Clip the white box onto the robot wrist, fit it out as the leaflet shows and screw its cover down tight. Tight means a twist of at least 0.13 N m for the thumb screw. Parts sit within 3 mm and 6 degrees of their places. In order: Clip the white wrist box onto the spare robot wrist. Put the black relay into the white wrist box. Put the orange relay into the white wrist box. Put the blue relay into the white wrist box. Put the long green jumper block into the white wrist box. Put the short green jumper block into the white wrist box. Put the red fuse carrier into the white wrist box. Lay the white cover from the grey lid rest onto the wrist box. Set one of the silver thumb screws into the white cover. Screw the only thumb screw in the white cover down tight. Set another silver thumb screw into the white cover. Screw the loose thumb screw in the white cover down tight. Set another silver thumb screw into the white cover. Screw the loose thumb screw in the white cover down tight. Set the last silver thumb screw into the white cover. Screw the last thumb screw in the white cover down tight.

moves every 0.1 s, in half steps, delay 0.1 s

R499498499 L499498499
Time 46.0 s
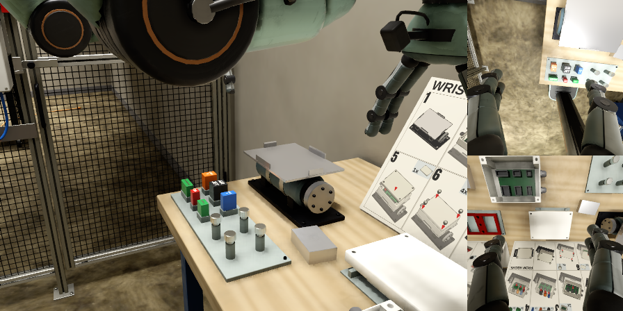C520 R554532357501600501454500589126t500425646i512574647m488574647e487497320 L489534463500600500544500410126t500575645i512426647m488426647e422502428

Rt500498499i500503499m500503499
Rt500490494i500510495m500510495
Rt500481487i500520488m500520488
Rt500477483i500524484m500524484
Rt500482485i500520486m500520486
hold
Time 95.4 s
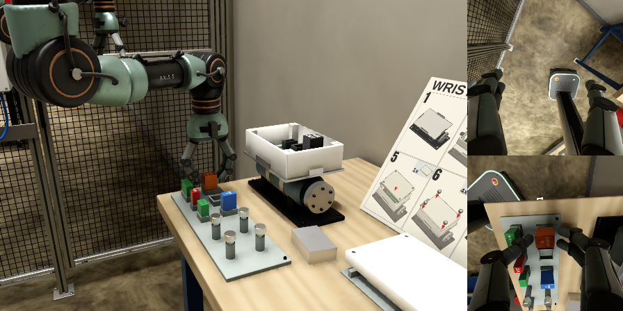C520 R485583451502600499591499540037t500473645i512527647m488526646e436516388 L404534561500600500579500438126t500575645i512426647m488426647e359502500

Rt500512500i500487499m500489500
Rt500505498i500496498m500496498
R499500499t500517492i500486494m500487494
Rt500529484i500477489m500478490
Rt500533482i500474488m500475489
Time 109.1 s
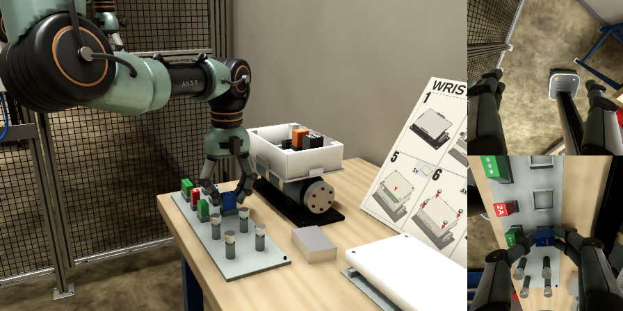C520 R496583426501600500592499540024t500478647i512519648m488519648e449512362 L404534561500600500579500438126t500575645i512426647m488426647e359502500

Rt500518491i500486493m500488494
Rt500530483i500477488m500479489
Rt500533481i500474487m500476488
Rt500533482i500472487m500474488
Rt500532483
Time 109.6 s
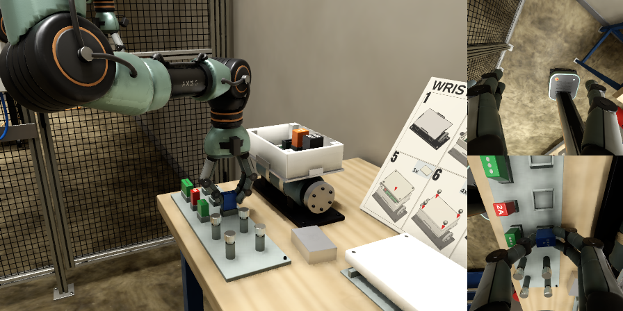C520 R496583426501600500592499540021t500481644i512519647m488518646e449512362 L404534561500600500579500438126t500575645i512426647m488426647e359502500

Rt500526487i500476490m500478491
Rt500522490i500479492m500482493
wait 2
R499494499
R499488499
R497478497
R497466497
R497456497
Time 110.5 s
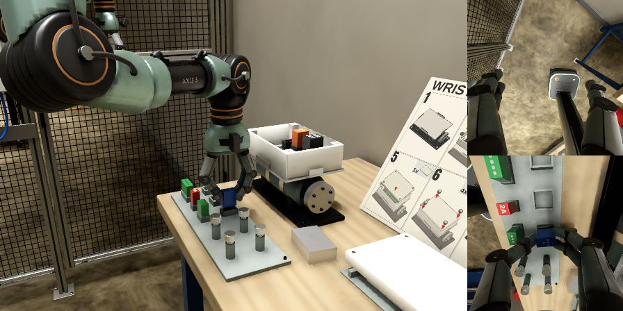C520 R495580425501600500592499540021t500481645i512519647m488518646e450511360 L404534561500600500579500438126t500575645i512426647m488426647e359502500

R497448497
R503440503
R507436507500502500500
R510434513501502499500
R510438516501502499500
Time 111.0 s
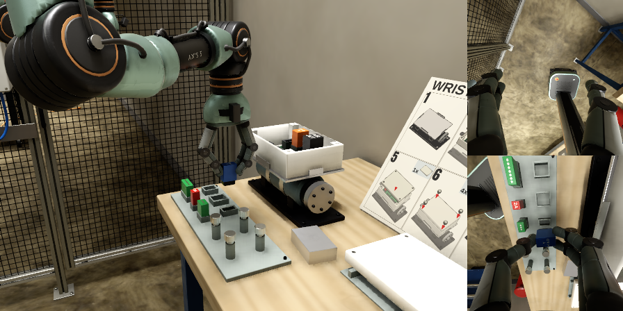C520 R496564427502600500592499539021t500481645i512519647m488518646e456509357 L404534561500600500579500438126t500575645i512426647m488426647e359502500

R514442520
R521444527500502497500
R526448533
R530456537500500500500
R536466540
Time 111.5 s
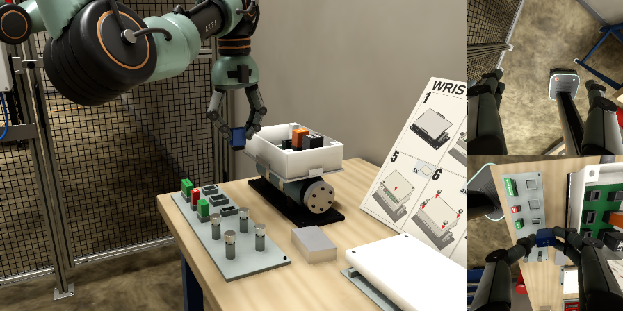C520 R502549434503600501592497538021t500481645i512519647m488518646e464510367 L404534561500600500579500438126t500575645i512426647m488426647e359502500

R542478540
R544490543
R547496543
R547496543t500524489i500478491m500481493
R550494543t500523490i500479491m500482493
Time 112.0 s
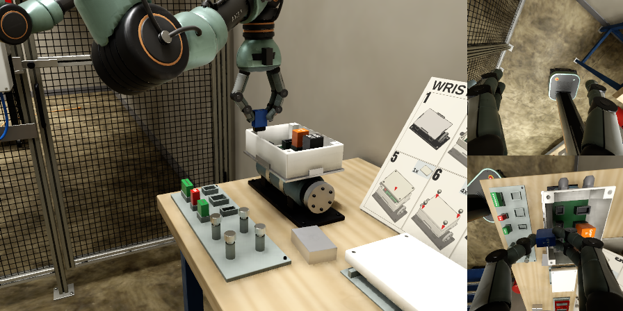C520 R513546445503600500592498538021t500481645i512519647m488518646e469510380 L404534561500600500579500438126t500575645i512426647m488426647e359502500

R550494543t500524489i500478491m500481493
R550498541
R543508531t500527487i500475489m500478491
R535518522t500530485i500473488m500476490
R521524513t500531484i500472487m500475489
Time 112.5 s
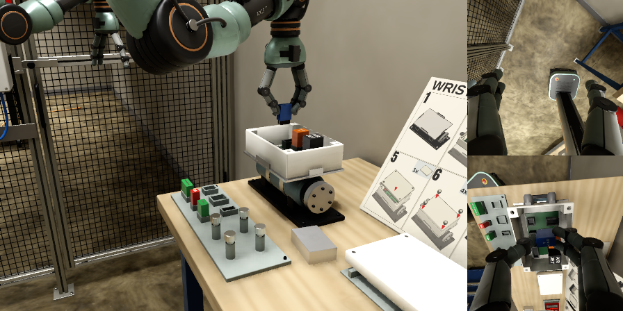C520 R528547457502600500592498538021t500481645i512519647m488518646e477505397 L404534561500600500579500438126t500575645i512426647m488426647e359502500

R510524504
R501518499t500529485i500473488m500477490
R499510499t500524490i500478491m500481493
Rt500522490i500479491m500483493
R499500499
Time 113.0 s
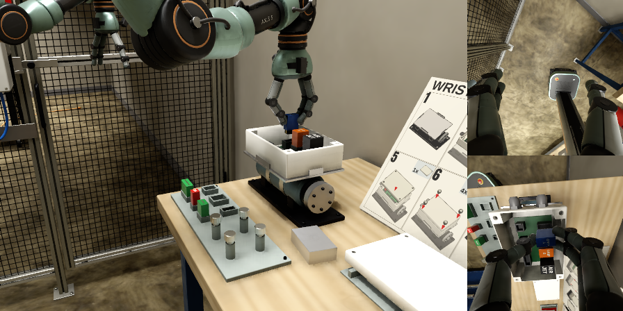C520 R530552459503600500592497538021t500481645i512519647m488518646e476505398 L404534561500600500579500438126t500575645i512426647m488426647e359502500

hold
hold
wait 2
R497500497
R497504497500502500500
R497508497503502500500
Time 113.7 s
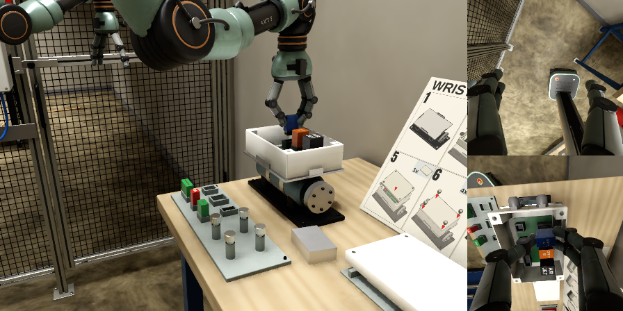C520 R530553459503600500593497538021t500480645i512519647m488518646e476505398 L404534561500600500579500438126t500575645i512426647m488426647e359502500

R497508497503502500500
R499506496
R499504499500502500500
R497502500
R497502500
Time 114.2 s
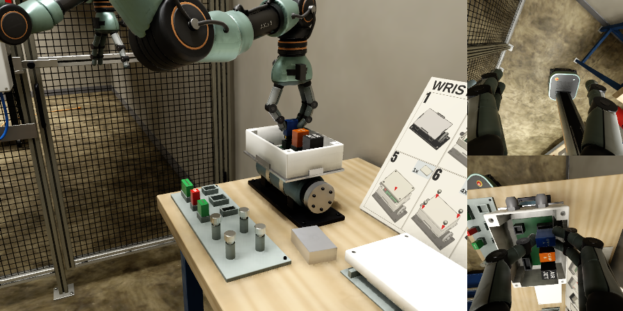C520 R530555458503600501593497536021t500480645i512519647m488518646e476505398 L404534561500600500579500438126t500575645i512426647m488426647e359502500

R499504499
R499506499
R499504499
R497504497
R499506499t500524490i500478491m500481493
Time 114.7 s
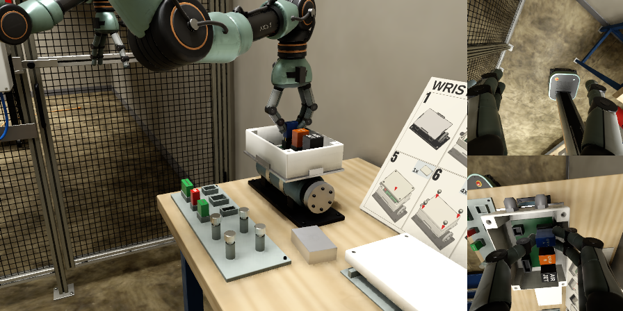C520 R530557458503600502593497536021t500480645i512519646m488518646e475506398 L404534561500600500579500438126t500575645i512426647m488426647e359502500

R499508499t500527487i500475489m500479491
R499506499t500530485i500473488m500476490
R499498499t500531483i500472487m500475489
hold
Rm500476489
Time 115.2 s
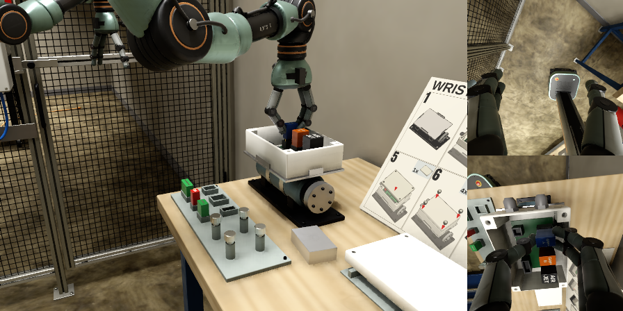C520 R530557459503600501593497536020t500481644i512519646m488517646e475506398 L404534561500600500579500438126t500575645i512426647m488426647e359502500

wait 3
R499500499t500526488i500475489m500480492
R499506499t500522491i500478491m500484494
R499510499t500523490i500477491m500482493
R499512499t500527488i500475489m500480492
R499512499t500530485i500472487m500478490
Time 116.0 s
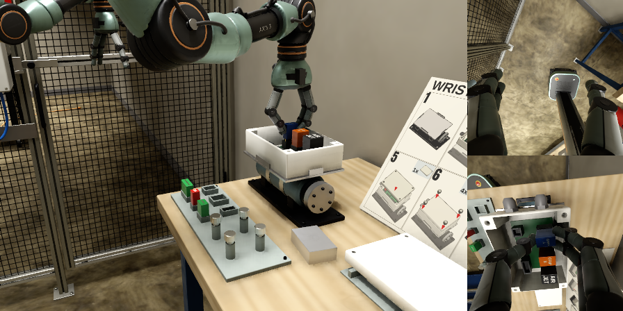C520 R530557459503600502593496536020t500481645i512519646m488517646e475506398 L403533561500600500579500438126t500575645i512426647m488426647e359502500

R499514499501500501500t500531483i500471486m500476489
Rt500531484
R499512499
R499510499
R499512499
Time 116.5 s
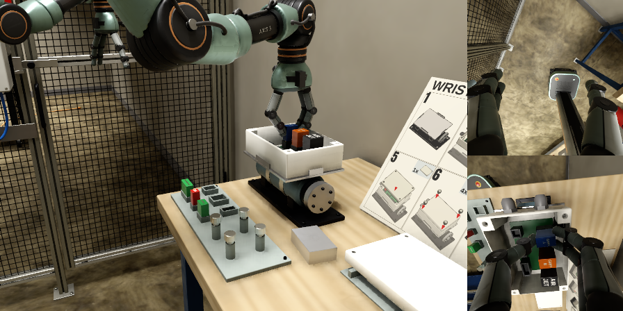C520 R530558459503600502593497536020t500481644i512519646m488517646e475506398 L403534561500600500579500438126t500575645i512426647m488426647e359502500

hold
hold
hold
R499506499
R499502499
R499498499
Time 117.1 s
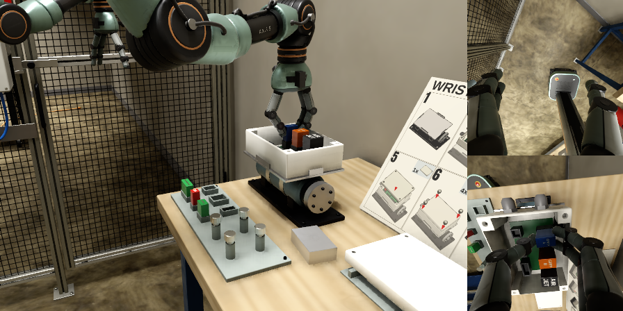C520 R530559459503600502593497536020t500481644i512519646m488517646e475506398 L404534561500600500579500438126t500575645i512426647m488426647e359502500

R499496499
Ri500470486m500485494
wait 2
Rt500517493i500484494m500493497
R499494499t500499500i500499500m500499500
Rt500498500i500501500m500501500
Rt500497500i500502500m500502500
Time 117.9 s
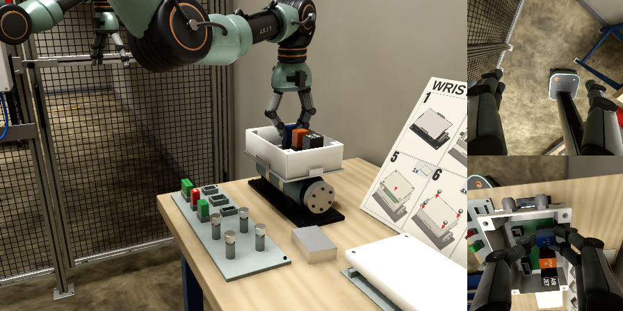C520 R530558458503600502593497536020t500479645i512521647m488512645e475506397 L404534561500600500579500438126t500575645i512426647m488426647e359502500

R497496500t500498500i500503500m500504500
Rt500498500i500503500
Ri500503500m500504500
Rt500500499
Rt500501500i500503500m500503500
Rt500501500m500503500
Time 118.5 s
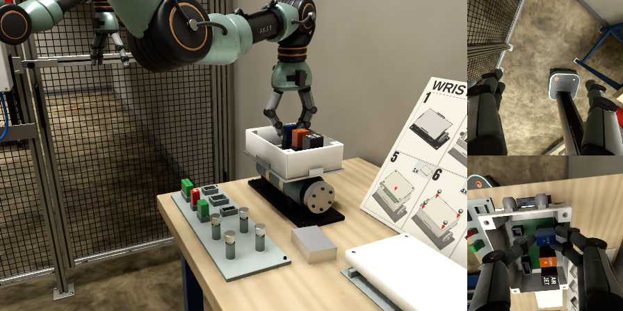C520 R530558458503600502593497536025t500477645i512523646m488515644e475506397 L404534561500600500579500438126t500575645i512426647m488426647e359502500

R499496501i500503500
R499492501m500503500
R499488501
R500482500i500501500
R497474500i500499500
R493462496m500499500
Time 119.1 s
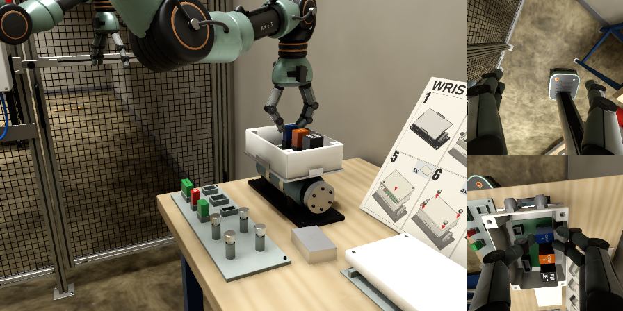C520 R530554459503600502593497536028t500477645i512526647m488519644e476505397 L404534561500600500579500438126t500575645i512426647m488426647e359502500

R482462490499492499500m500498500
R468474484496478501500t500499500m500503501
R457486481497468503500t500498500m500505502
R451494481497466503500m500506502
R448500481496466501500
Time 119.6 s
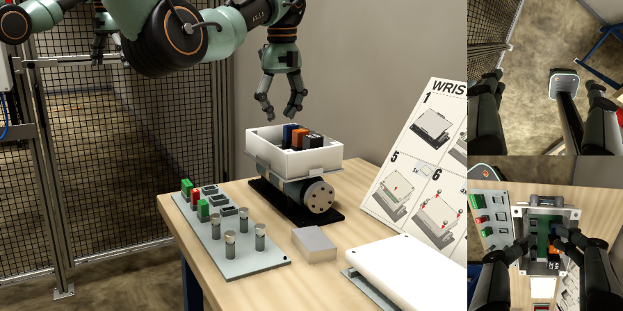C520 R521548455502600501584498555031t500475645i512525646m488522646e472508393 L404534561500600500579500438126t500575645i512426647m488426647e359502500

R447504482497466500500t500499501
R448506481499466501500
R448508481500464500500
R449508479500464500500m500501500
R448506481500466500500
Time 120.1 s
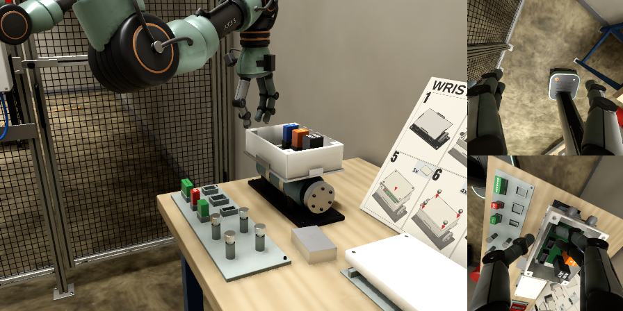C520 R507550450502600500560499580033t500474646i512525646m488524646e462513386 L404534561500600500579500438126t500575645i512426647m488426647e359502500

R449508482499466501500
R449510482499466501500
R452514485500464500500
R455520488500464500500
R458526491500466500500
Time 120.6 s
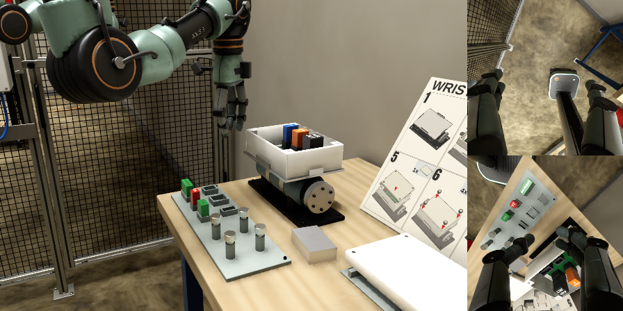C520 R494554446502600500531499595033t500474646i512525646m488524646e449515382 L404534561500600500579500438126t500575645i512426647m488426647e359502500

R458532493500466500500
R459532495500466500500
R460532496500466500500
R460532496500466500500
R461532494500466500500
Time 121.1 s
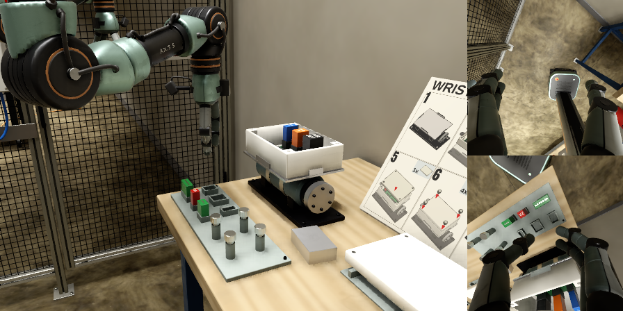C520 R483564445501600501498499600033t500474646i512525646m488524646e435516381 L404534561500600500579500438126t500575645i512426647m488426647e359502500

R462532495500464500500
R468536498500466500500
R473538498500468500500
R479536498500470500500
R483530497500478500500
